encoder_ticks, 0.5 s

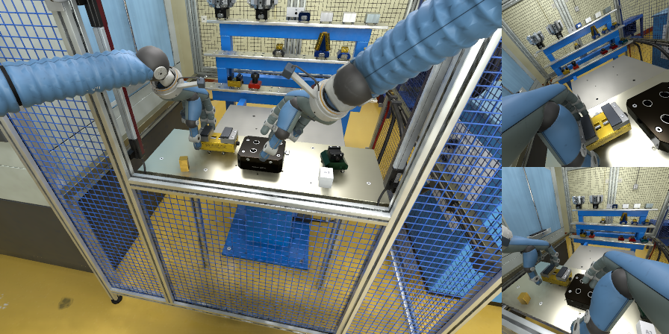R joints 133 1 29 96 46 3 -27, 753 99 1066, -5 53 -85, 100 5 -3, 99, tips 27 13 198, 42 137 200, 12 137 200, -18 65 107. L joints 94 47 84 81 72 55 -135, 867 345 1000, 1 -10 -100, -100 -4 0, 98, tips 26 -13 198, 41 -136 200, 11 -137 199, -19 -65 106. Torso joints 288. Camera 108 21 1465, 78 16 -60, 20 -98 0
3561,2058,2377,3135,2569,2084,1745,99,27,13,198,42,137,200,12,137,200,-18,65,107,3116,2583,3002,2973,2862,2670,518,98,26,-13,198,41,-136,200,11,-137,199,-19,-65,106,288

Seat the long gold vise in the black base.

3457,1862,2260,2846,2629,1955,1849,99,27,13,198,42,137,200,12,137,200,-18,64,106,3117,2583,3002,2974,2864,2671,517,98,27,-12,198,41,-137,200,11,-137,199,-19,-65,106,288
